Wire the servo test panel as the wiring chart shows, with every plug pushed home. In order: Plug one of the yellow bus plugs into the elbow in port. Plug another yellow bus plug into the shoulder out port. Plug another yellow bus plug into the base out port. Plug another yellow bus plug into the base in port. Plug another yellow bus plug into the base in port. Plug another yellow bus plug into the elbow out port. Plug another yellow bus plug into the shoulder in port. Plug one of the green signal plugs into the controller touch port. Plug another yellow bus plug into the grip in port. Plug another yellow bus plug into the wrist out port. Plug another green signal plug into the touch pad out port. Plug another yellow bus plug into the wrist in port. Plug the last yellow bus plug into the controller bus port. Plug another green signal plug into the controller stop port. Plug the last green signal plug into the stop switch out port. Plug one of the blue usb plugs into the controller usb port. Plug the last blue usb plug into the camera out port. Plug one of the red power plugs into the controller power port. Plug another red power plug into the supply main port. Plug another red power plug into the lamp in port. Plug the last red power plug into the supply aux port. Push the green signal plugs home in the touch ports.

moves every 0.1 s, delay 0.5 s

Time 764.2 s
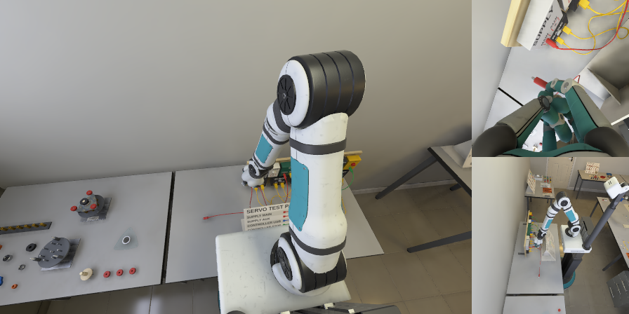C553 R524698365492596528472525407018t500532587i504495643m492492625r494503643l519503602e537541317

R533522507507508501500
R526518510506506500500
R515513513504503500500
R506508512503500499500
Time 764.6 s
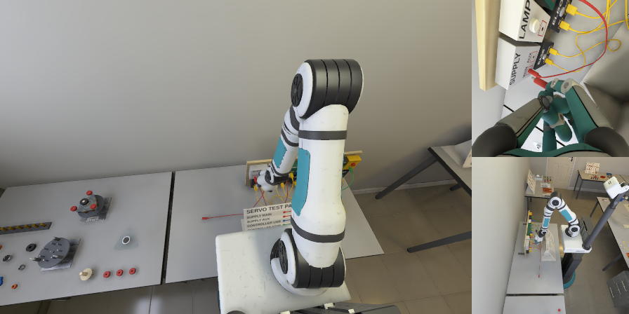C553 R543709368493593535457529415019t500533587i504495643m492492625r494503643l519504602e547550330

R502503506
hold
hold
hold
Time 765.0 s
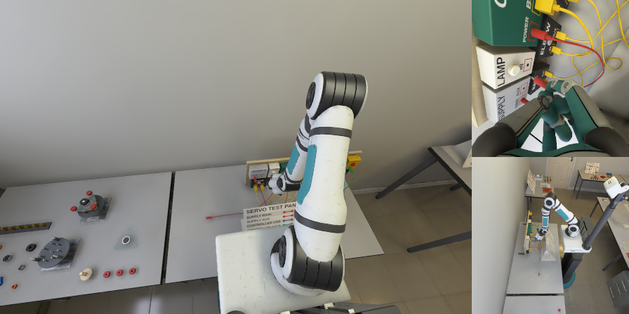C553 R557719372496589545447536423018t500532587i504495643m492492625r494503643l518503602e559561340

hold
hold
hold
hold
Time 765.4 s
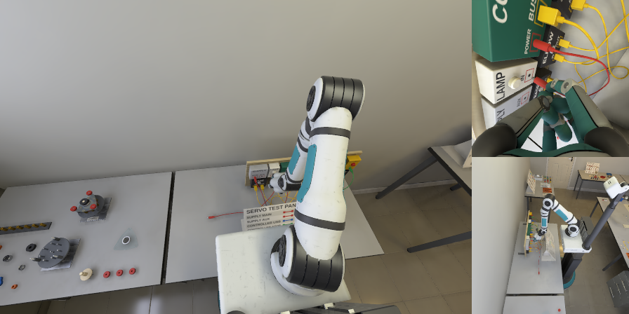C553 R559721375496588547448538424019t500533587i504495643m492492625r494503643l519504602e561564342

R500500501499500501500
R500500502498499500500
R501500503497498500500
R500500503497498500500
R500500502
R500500501499499500500
R500500501
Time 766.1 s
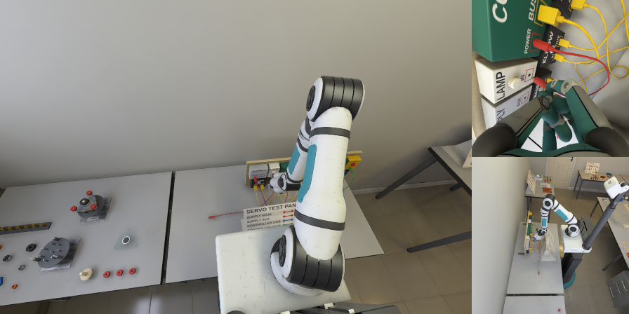C553 R559721376496589546447538424018t500532587i504495643m492492625r494503643l519503602e561564342

R500500502
R500500502
R500499502
R500499502
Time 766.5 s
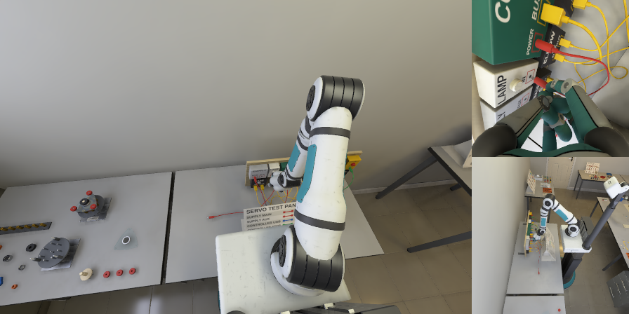C553 R559722377495590543449535421019t500533587i504495643m492492625r494503643l519503602e560564341

R500499502
hold
hold
hold
